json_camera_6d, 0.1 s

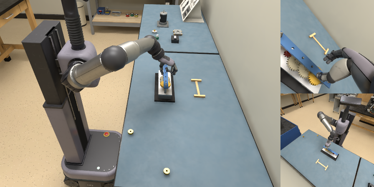R 142 -107 1094, 0 75 66, 99 7 -8, 37, tips 13 15 105, 20 64 106, 6 64 106, -9 33 55. Base. Camera 770, 0 -75 -66
{"arm": {"position": [0.142, -0.107, 1.094], "rotation": [0.105, -0.653, 0.750, 0.994, 0.067, -0.081], "gripper": 0.037, "thumb": [0.013, 0.015, 0.105], "index": [0.020, 0.064, 0.106], "middle": [0.006, 0.064, 0.106], "ring": [-0.009, 0.033, 0.055]}, "base": [0.000, 0.000, 0.000]}

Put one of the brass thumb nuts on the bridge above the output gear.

{"arm": {"position": [0.136, -0.061, 1.047], "rotation": [0.157, -0.649, 0.745, 0.988, 0.102, -0.119], "gripper": 0.037, "thumb": [0.013, 0.014, 0.105], "index": [0.020, 0.064, 0.106], "middle": [0.006, 0.065, 0.106], "ring": [-0.009, 0.033, 0.055]}, "base": [0.000, 0.000, 0.000]}
